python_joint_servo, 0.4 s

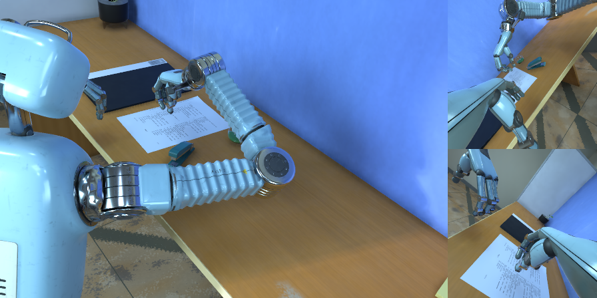R joints 62 80 -9 116 90 -70 9, 598 -173 108, 0 0 -100, 76 65 0, 10, tips 16 76 127, 25 102 128, 6 102 127, -11 103 123, -28 106 106. L joints 90 76 -35 125 101 -73 11, 501 60 105, -8 16 -98, -45 87 18, 108, tips 16 -23 126, 25 -155 127, 6 -155 127, -11 -156 122, -28 -156 103. Torso joints 126. Camera -467 -413 750, 81 5 -58, 13 -99 9
right.servo_j([1.081, 1.388, -0.159, 2.028, 1.566, -1.228, 0.151])
right.gripper.move(0.010)
right.move_thumb(0.016, 0.076, 0.127)
right.move_index(0.025, 0.102, 0.128)
right.move_middle(0.006, 0.102, 0.127)
right.move_ring(-0.011, 0.103, 0.123)
right.move_little(-0.028, 0.106, 0.106)
left.servo_j([1.563, 1.330, -0.607, 2.190, 1.759, -1.280, 0.195])
left.gripper.move(0.108)
left.move_thumb(0.016, -0.023, 0.126)
left.move_index(0.025, -0.155, 0.127)
left.move_middle(0.006, -0.155, 0.127)
left.move_ring(-0.011, -0.156, 0.122)
left.move_little(-0.028, -0.156, 0.103)
torso.move(0.126)

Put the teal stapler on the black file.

right.servo_j([0.885, 1.421, 0.037, 1.977, 1.829, -1.264, -0.211])
right.gripper.move(0.050)
right.move_thumb(0.016, 0.055, 0.128)
right.move_index(0.025, 0.123, 0.128)
right.move_middle(0.007, 0.123, 0.128)
right.move_ring(-0.011, 0.124, 0.122)
right.move_little(-0.028, 0.127, 0.106)
left.servo_j([1.562, 1.331, -0.606, 2.190, 1.759, -1.279, 0.195])
